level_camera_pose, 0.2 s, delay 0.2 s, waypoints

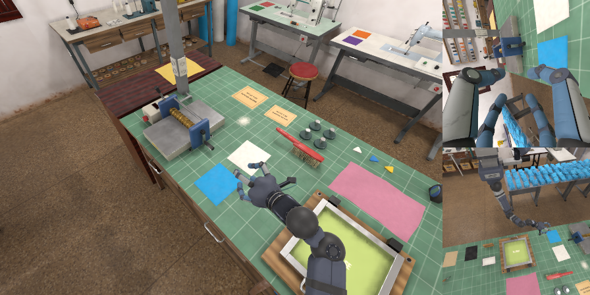R 83 598 362, -41 47 78, -48 62 -62, 54, tips 0 -35 147, 35 0 146, 0 35 147, -35 0 147. Base. Head -44 51. Camera 1725, 0 78 63, 100 0 0
R521650340459547578452562438054t500500500i500500500m500500500r500500500 B500500500 E500500

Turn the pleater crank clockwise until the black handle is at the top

R521650340459547578452562438055 B577453501
